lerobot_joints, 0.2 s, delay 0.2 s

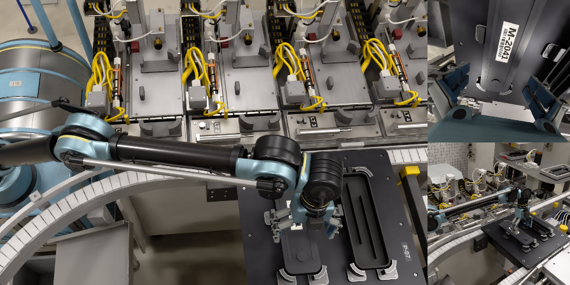R joints -72 52 77 -10 87 73, 586 881 967, 18 0 -98, 1 100 0, 120. Camera 864 614 2019, -46 6 -89, 8 100 2
{"j1.pos": -72.4, "j2.pos": 52.4, "j3.pos": 77.1, "j4.pos": -10.5, "j5.pos": 86.9, "j6.pos": 73.1, "grip.pos": 100}

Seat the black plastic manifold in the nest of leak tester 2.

{"j1.pos": -72.0, "j2.pos": 51.1, "j3.pos": 83.1, "j4.pos": -10.4, "j5.pos": 86.7, "j6.pos": 72.2, "grip.pos": 100}
